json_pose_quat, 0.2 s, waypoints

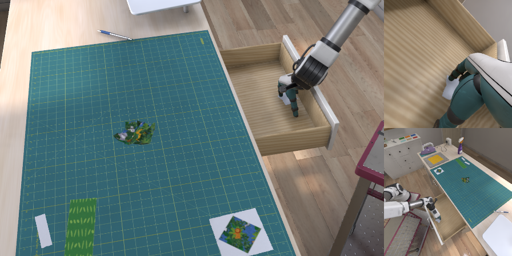R 169 -551 798, -5 9 -99, -64 -77 -4, 68, tips 15 -13 123, 17 97 126, 6 44 74, -10 40 66. Camera 1279 -161 1832, -58 -40 -71, -56 83 -2
{"arm": {"position": [0.169, -0.551, 0.798], "rotation": [0.034, -0.940, 0.337, 0.041], "gripper": 0.068, "thumb": [0.015, -0.013, 0.123], "index": [0.017, 0.097, 0.126], "middle": [0.006, 0.044, 0.074], "ring": [-0.010, 0.040, 0.066]}}

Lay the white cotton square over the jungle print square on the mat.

{"arm": {"position": [0.167, -0.546, 0.794], "rotation": [0.040, -0.939, 0.339, 0.040], "gripper": 0.067, "index": [0.016, 0.095, 0.126]}}
